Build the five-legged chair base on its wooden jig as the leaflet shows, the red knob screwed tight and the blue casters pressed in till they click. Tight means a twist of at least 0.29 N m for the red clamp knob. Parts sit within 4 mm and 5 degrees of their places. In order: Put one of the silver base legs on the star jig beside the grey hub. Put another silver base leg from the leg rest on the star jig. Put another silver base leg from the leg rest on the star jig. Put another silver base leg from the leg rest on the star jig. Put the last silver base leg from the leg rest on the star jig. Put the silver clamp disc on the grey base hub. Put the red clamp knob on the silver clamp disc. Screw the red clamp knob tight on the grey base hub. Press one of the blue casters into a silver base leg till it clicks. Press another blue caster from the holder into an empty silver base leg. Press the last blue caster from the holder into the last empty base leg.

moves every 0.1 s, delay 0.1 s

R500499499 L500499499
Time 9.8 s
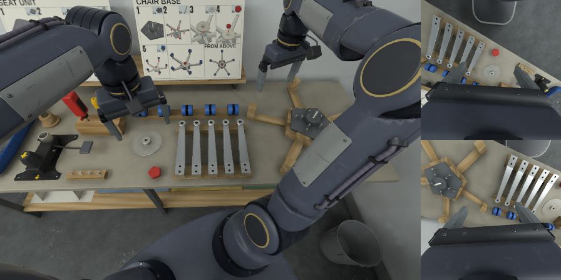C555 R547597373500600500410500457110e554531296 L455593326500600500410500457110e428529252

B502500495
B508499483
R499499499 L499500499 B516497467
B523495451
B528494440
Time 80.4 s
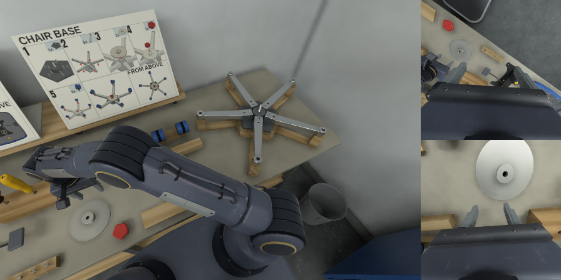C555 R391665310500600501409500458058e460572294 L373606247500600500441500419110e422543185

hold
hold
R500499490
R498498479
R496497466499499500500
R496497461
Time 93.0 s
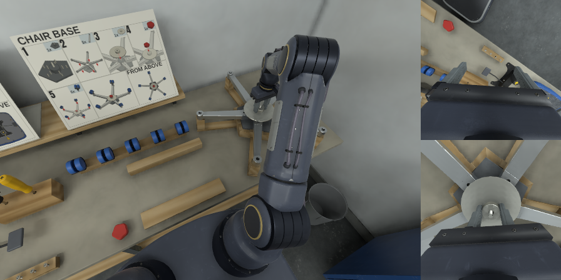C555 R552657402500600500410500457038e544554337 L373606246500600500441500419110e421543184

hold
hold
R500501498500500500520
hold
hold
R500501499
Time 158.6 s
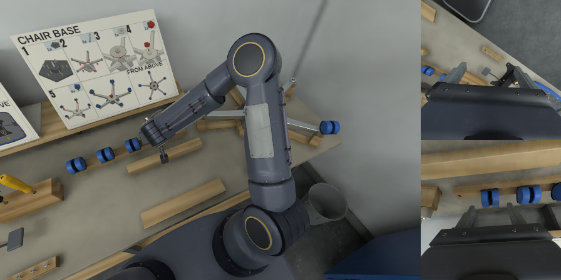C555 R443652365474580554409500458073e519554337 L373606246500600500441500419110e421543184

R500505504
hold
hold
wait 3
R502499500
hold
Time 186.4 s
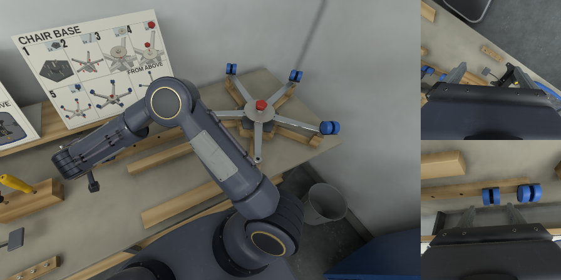C555 R396651341475579556409501458073e479566323 L373606247500600500441500419110e422543184

R499510506
hold
hold
hold
R499507505
R496515510500499500500
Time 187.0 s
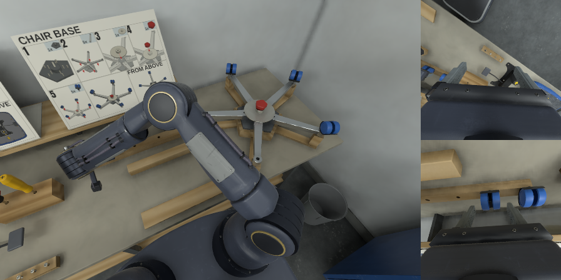C555 R395655343474579556409500458073e477570324 L373606246500600500441500419110e421543184

R495522514
R494523516500499501500
R495521514500499501500
R497517510
R499510506
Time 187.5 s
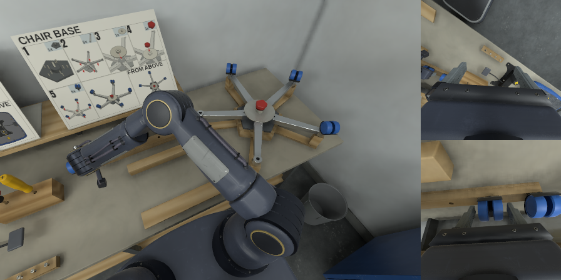C555 R392665350474579555410500457073e474577326 L373606246500600500441500419110e422543184

hold
hold
R501499499500500500460
R501499499500500500460
R501499499500500500460
R501499500500500500460
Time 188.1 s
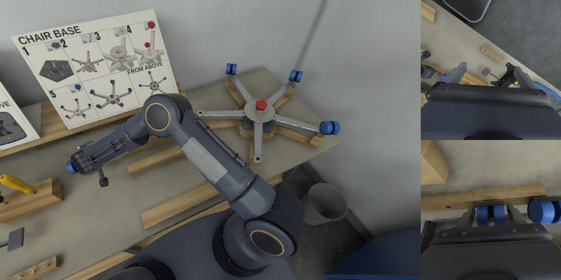C555 R391668352473579555410500456067e473580327 L373606246500600500441500419110e422543184

R501499500500500500460
R501499500500500500490
R501498500500500500490
R501492501500500500490
R500485501
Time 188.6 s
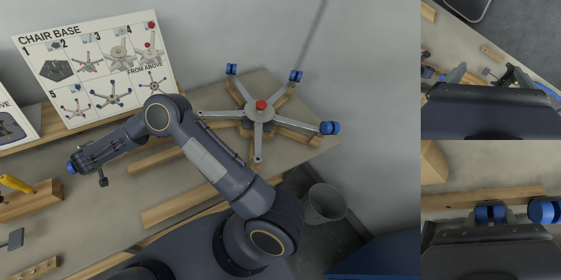C555 R391668352474579555410500456050e473580327 L373606246500600500441500419110e422543184

R500477500
R500473499501500501500e507489501
R501466499
R502464498
R501468498
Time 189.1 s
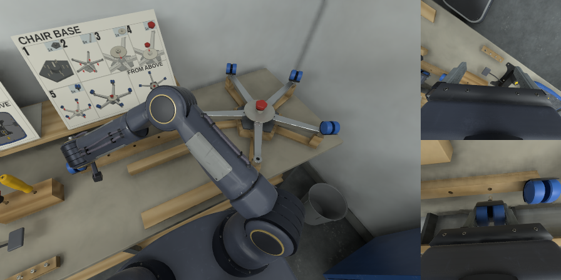C555 R391655352473579555410500456050e476574327 L373606246500600500441500419110e422543184

R502478499
R501488500
hold
R501498499
hold
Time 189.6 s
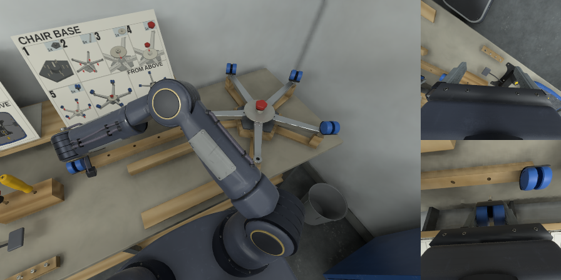C555 R391647351473579555410500456050e478570326 L373606246500600500441500419110e422543184

R503498500
R510498505500503500500
R520497511500506500500
R537494519500511500500
R551491524499516500500e528484512
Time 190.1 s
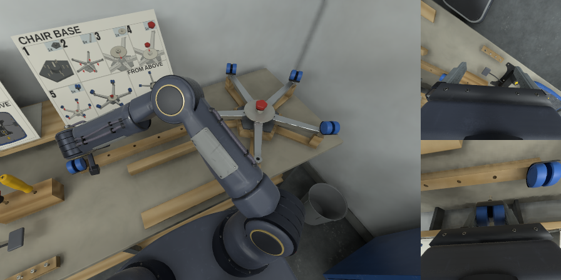C555 R396647354476579556408500461050e480568327 L373606246500600500441500419110e422543184

R563488529499519500500
R568487531499520499500
R572488532499521499500
R571490530499521500500e539483508
R571490530499522500500e539485507
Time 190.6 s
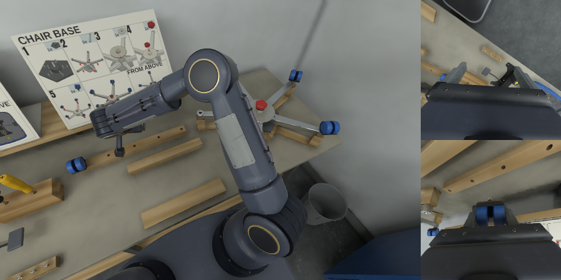C555 R429641370496580560400500494050e498557332 L373606246500600500441500419110e421543184

R570489529499522500500e537487504
R568490529499521500500e534489502
R569492530499521499500e533491501
R569492529499521500500e533491500
R566492526499520500500e531492499
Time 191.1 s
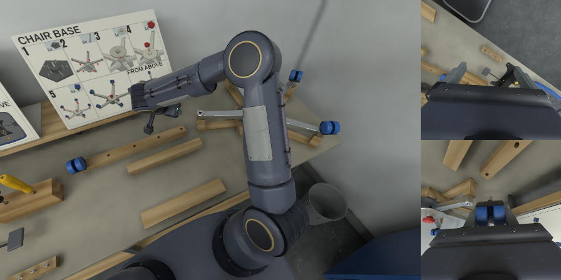C555 R464637385519581555405500532050e517551334 L373606246500600500441500419110e421543184

R555493520499516500500e525495499
R543496516500513500500
R525503510500508500500
R510510506
R502513502
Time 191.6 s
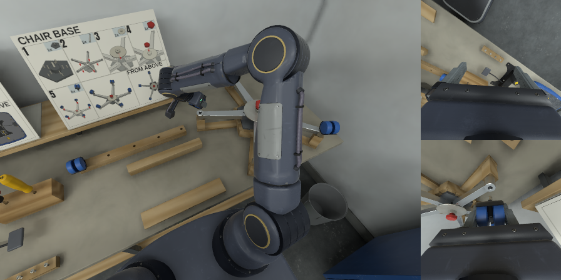C555 R486636394530582549415500553050e528549333 L373606246500600500441500419110e421543184

R500512500
R500507498
hold
R501499499
hold
hold
